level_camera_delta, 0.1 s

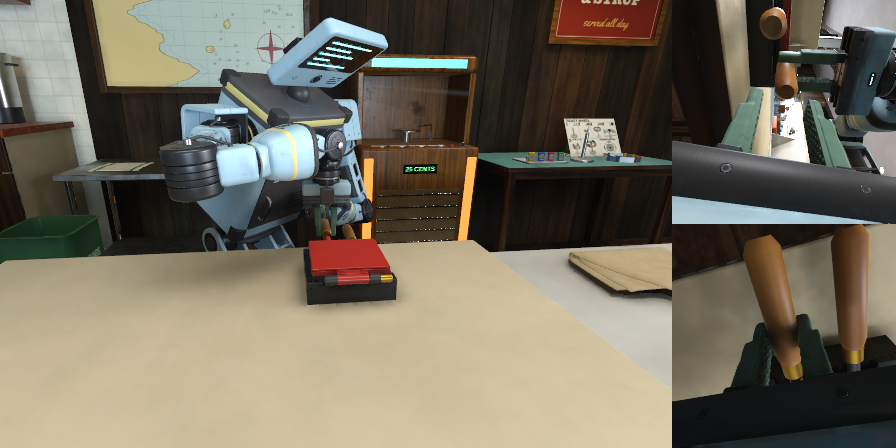R -23 309 869, -1 100 0, 99 1 11, 24. L -34 313 978, 11 0 -99, -18 -98 -2, 38. Base. Camera 373, 0 32 95, 100 0 0

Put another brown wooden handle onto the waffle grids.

R501500498500500500477 B500500500
